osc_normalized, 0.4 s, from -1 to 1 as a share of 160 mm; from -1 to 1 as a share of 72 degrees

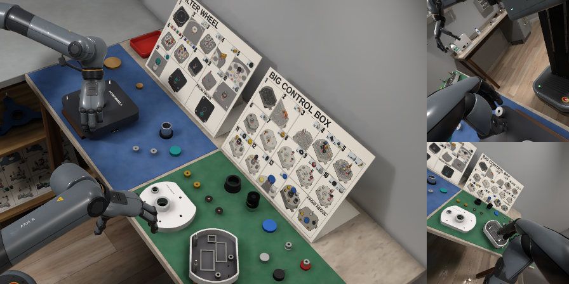R 465 -317 1072, 0 0 -100, 100 0 0, 96, tips 17 -13 122, 29 106 123, 6 107 125, -18 107 121. L 482 184 929, 0 1 -100, 23 97 1, 28, tips 16 -25 123, 26 -69 125, 6 -69 124, -13 -40 67. Base. Camera 291 -1117 2180, 30 64 -71, 93 -35 8

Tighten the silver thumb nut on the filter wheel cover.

[0.000, 0.000, 0.000, 0.000, 0.000, 0.000, -1.00, 0.000, 0.000, 0.000, 0.000, 0.000, 0.000, 0.000, 0.000, 0.000, 0.000, 0.000, 0.000, -0.003, 0.006, -0.002, 0.000, 0.000, 0.525, 0.41, 0.000, 0.000, 0.000, 0.000, 0.000, 0.000, 0.000, 0.000, 0.000, 0.000, 0.000, 0.000, 0.000, 0.000, 0.000]
